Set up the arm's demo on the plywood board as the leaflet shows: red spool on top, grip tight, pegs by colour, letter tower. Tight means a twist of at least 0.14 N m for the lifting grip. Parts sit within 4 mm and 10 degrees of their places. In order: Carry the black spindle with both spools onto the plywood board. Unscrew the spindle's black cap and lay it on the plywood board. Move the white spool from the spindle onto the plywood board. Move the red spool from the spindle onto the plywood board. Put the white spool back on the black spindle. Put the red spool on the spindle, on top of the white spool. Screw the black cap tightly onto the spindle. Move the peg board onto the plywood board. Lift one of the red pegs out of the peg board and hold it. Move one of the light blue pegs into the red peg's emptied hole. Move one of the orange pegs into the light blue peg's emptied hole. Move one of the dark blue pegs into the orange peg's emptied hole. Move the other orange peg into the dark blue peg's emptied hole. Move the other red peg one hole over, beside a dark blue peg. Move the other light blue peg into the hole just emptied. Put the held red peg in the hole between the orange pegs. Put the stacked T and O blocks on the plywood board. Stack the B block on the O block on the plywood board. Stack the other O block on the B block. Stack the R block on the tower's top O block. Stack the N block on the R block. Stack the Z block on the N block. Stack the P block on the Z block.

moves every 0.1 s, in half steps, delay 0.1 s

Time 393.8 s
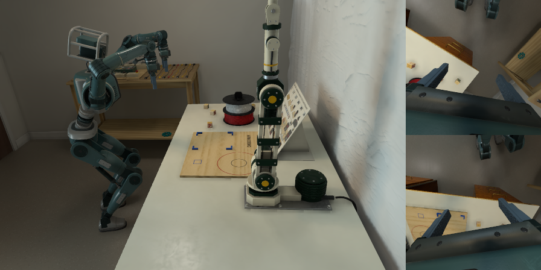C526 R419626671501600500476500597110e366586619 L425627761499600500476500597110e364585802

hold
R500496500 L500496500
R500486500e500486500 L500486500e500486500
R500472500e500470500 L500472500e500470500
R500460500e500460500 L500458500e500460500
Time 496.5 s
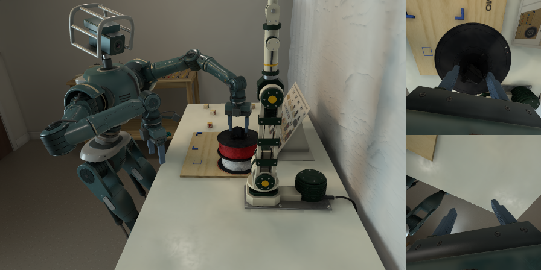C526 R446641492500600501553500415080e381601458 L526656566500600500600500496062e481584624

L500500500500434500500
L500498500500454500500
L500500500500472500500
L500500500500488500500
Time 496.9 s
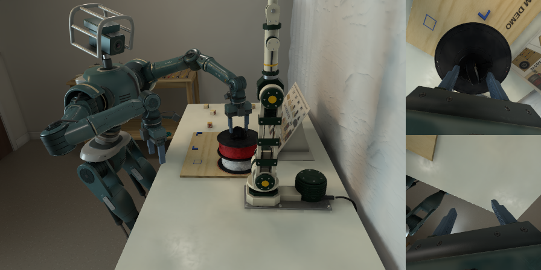C526 R446641492500600501553500415080e381601458 L527655566500600500595500531062e481583624

hold
L500500500
hold
L500500500500500500460
L500500500500500500460
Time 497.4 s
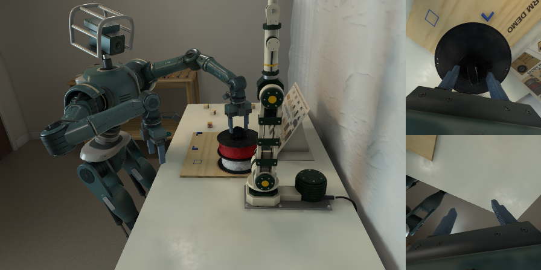C526 R446641492500600501553500415080e381601458 L527656566500600500594500534060e481583623

L500500500500500500460
L500500500500500500460
L500500500500500500460
L500500500500500500466
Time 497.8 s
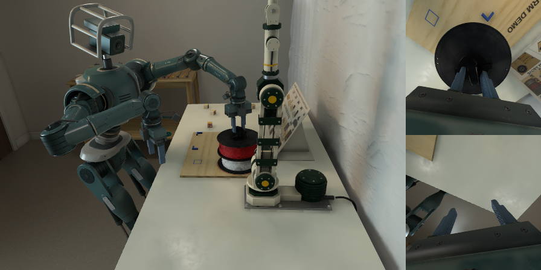C526 R446641492500600501553500415080e381601458 L527655566500600500594500534025e480583623

hold
hold
L500502500500502500500
L500504500500510500500
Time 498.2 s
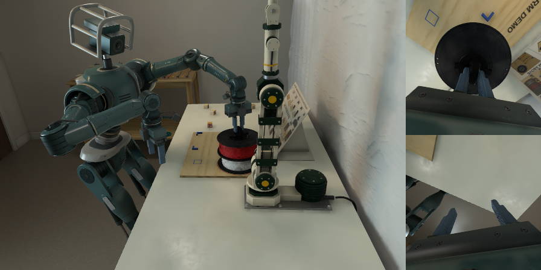C526 R446641492500600501553500415080e381601458 L527655566500600500594500533021e481583623

L500508500500520500500
L500510500500540500500
L500510500500562500500
L500510500502582500500
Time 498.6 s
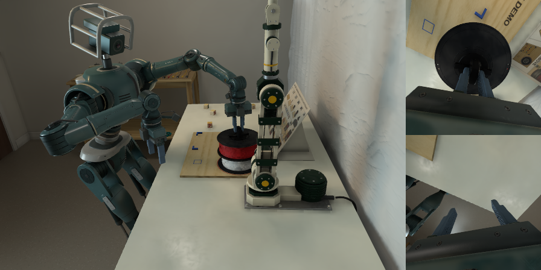C526 R446641492500600501553500415080e381601458 L527655566500600500600500504021e481584624

L500510500502596500500
L500510500502602500500
L500510502502604500500
L500510502502604500500
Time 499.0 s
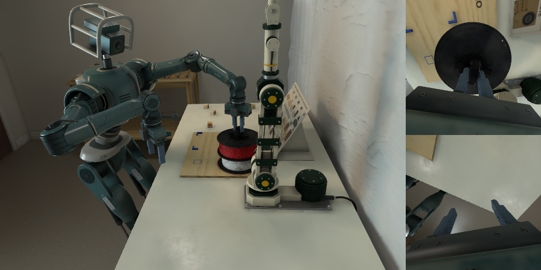C526 R446641492500600501553500415080e381601458 L526656566500600500576500434021e482586625

L500510502502604500500
L500510500502606500500
L500510502502606500500
L500510502502606500500
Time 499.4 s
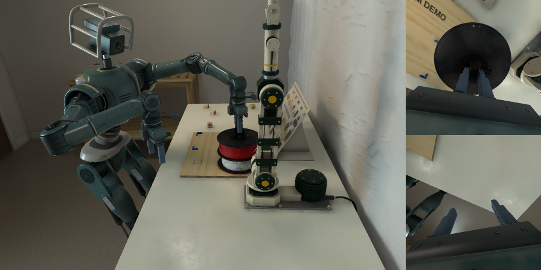C526 R446641492500600501553500415080e381601458 L526656566499600499496499400021e483589626

L500510502502604498500
L500510502502606498500
L502510502502606498500
L502510502502604498500e502504500
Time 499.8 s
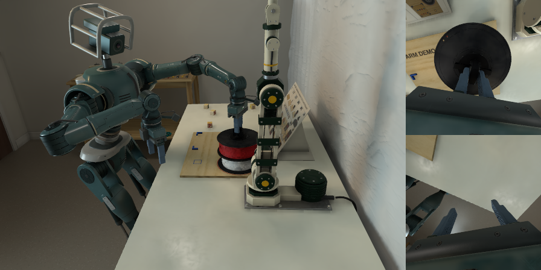C526 R446641492500600501553500415080e381601458 L526656566499600500433499426021e483591627

L502510502502606498500
L502510500502606498500
L502510500502604498500
L502510500502606498500
